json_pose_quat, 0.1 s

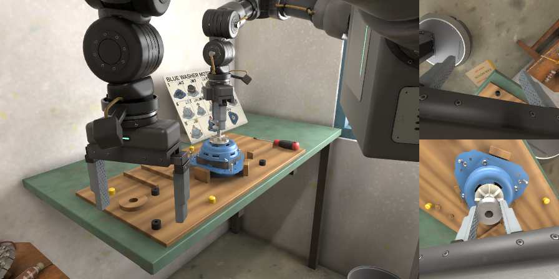R 454 -277 169, 0 0 -100, -61 79 0, 37. L 420 271 205, 0 0 -100, 100 1 0, 110. Base. Camera 217 611 430, 27 -91 -32, -96 -29 -1
{"right": {"position": [0.454, -0.277, 0.169], "rotation": [0.002, -0.322, 0.947, 0.001], "gripper": 0.037}, "left": {"position": [0.420, 0.271, 0.205], "rotation": [0.001, 0.705, 0.709, -0.001], "gripper": 0.110}, "base": [0.000, 0.000, 0.000]}

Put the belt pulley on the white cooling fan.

{"right": {"position": [0.454, -0.277, 0.166], "gripper": 0.029}}
